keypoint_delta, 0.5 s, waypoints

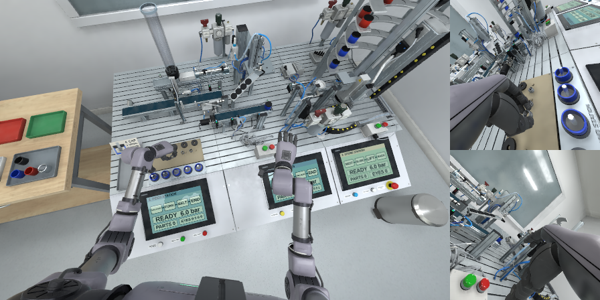R 255 675 282, 27 80 53, 11 -57 81, 96, tips 15 -12 123, 26 105 124, 5 106 125, -16 106 122, -40 102 103. L -287 808 278, 2 100 2, -73 2 -68, 12, tips 15 -32 124, 21 -58 125, 5 -60 125, -11 -41 61, -27 -38 55. Base. Camera 886, 0 93 36, 100 0 0

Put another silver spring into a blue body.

R500500499500501500500501500 L515497430511499508493500491t501493498i500503499m500502499r500499498l500499497 B500500500
